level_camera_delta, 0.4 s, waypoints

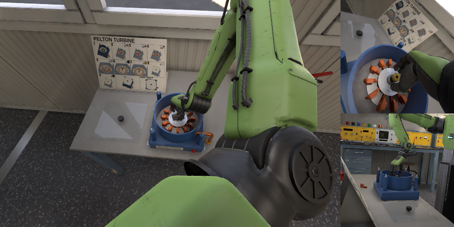R 36 571 365, 4 100 -3, -43 4 90, 40, tips 15 19 124, 24 74 125, 7 74 125, -10 40 66. Base. Head -37 57. Camera 707, 0 84 54, 100 0 0

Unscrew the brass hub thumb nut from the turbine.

R501500500500500500492t500504500i500495500m500495500r500500499 B500500500
